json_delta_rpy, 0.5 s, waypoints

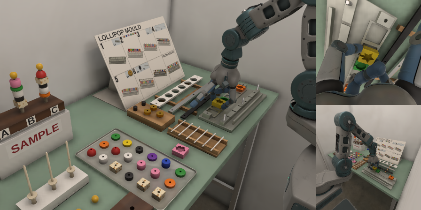R 515 -136 896, 10 -5 -99, 93 -35 11, 40, tips 0 -30 158, 129 0 133, 0 29 161, 23 0 99. Base. Camera 125 749 1434, 52 -67 -52, -77 -63 4

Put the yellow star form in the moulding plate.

{"arm": {"position": {"x": 0.6, "y": 0.7, "z": -4.7}, "rotation": {"roll": -0.5, "pitch": 0.1, "yaw": 0.5}, "grip": 0.16, "thumb": {"thumb_x": 0.0, "thumb_y": 4.0, "thumb_z": -1.2}, "index": {"index_x": -0.1, "index_y": 0.0, "index_z": 0.2}, "middle": {"middle_x": 0.0, "middle_y": -7.2, "middle_z": -2.4}, "ring": {"ring_x": -0.1, "ring_y": 0.0, "ring_z": 0.0}}}
